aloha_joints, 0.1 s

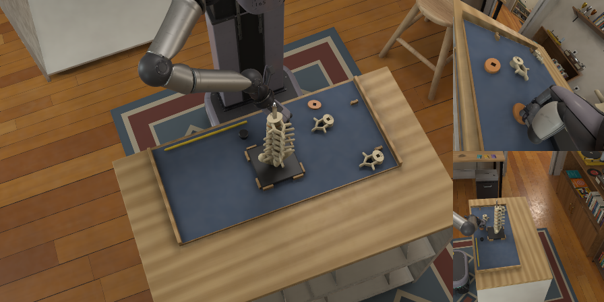R joints 85 50 50 129 13 44 -92, 362 -46 812, -5 7 -100, 87 50 -1, 0, tips 18 37 67, 14 40 104, 5 37 62, -8 34 55. Torso joints 806. Base. Camera 1181 -386 2475, -43 8 -90, 33 94 -7
[1.492, 0.880, 0.867, 2.248, 0.232, 0.764, -1.598, 0.00, 0.018, 0.037, 0.067, 0.014, 0.040, 0.104, 0.005, 0.037, 0.062, -0.008, 0.034, 0.055, 0.806, 0.000, 0.000, 0.000]

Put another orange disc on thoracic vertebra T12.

[1.466, 0.786, 0.902, 2.235, 0.243, 0.827, -1.550, 0.00, 0.018, 0.037, 0.067, 0.013, 0.046, 0.106, 0.005, 0.037, 0.063, -0.008, 0.034, 0.055, 0.806, 0.000, 0.000, 0.000]
